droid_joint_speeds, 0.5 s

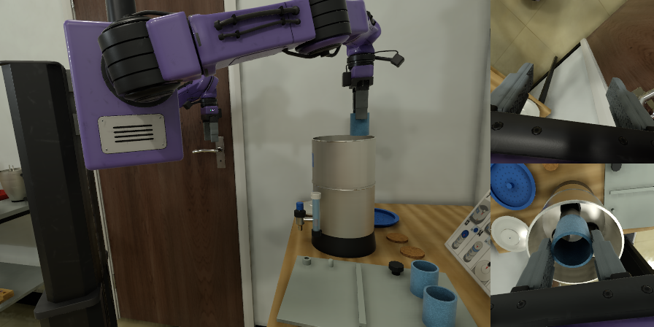R joints 102 13 87 53 59 120 35, 625 -91 380, -1 -1 -100, -59 -81 1, 48. L joints 149 111 46 136 -36 -145 89, 326 386 312, 0 0 -100, 0 100 0, 94. Torso joints 847. Base. Camera 47 -699 398, 35 92 -17, 93 -37 -6

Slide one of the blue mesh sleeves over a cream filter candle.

[0.00, -0.02, 0.00, -0.02, 0.00, 0.00, -0.01, 0.51, 0.00, 0.00, 0.00, -0.01, 0.00, 0.00, -0.01, 0.00, 0.000, 0.000, 0.000, 0.000]
